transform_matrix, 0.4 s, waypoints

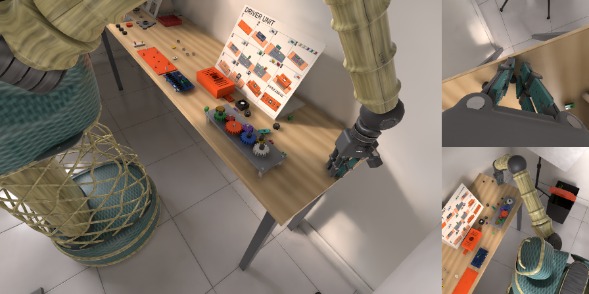R 694 -690 22, 0 0 -100, -80 60 0, 15. Base. Camera 128 -789 568, 42 50 -75, 81 -58 7
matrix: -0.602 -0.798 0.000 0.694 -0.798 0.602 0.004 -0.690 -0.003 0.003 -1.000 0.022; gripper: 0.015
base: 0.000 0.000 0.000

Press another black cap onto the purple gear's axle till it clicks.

matrix: -0.537 -0.844 -0.001 0.686 -0.844 0.537 0.006 -0.676 -0.004 0.004 -1.000 0.044; gripper: 0.000
